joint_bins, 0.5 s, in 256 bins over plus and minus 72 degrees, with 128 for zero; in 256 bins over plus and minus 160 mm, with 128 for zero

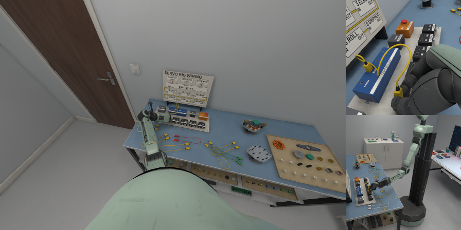R joints -12 29 66 -49 -82 140, 764 -38 76, 67 -15 -73, -33 -94 -10, 1, tips 24 44 148, 21 74 151, 8 55 75, -14 52 67. Torso joints 698. Base. Head -8 50. Camera 106 -11 854, 64 -9 -76, -13 -99 0

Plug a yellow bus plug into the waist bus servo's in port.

129 127 128 128 129 128 0 127 127 129 128 129 129 128 128 128 128 128 128 128 128 128 128 128 128
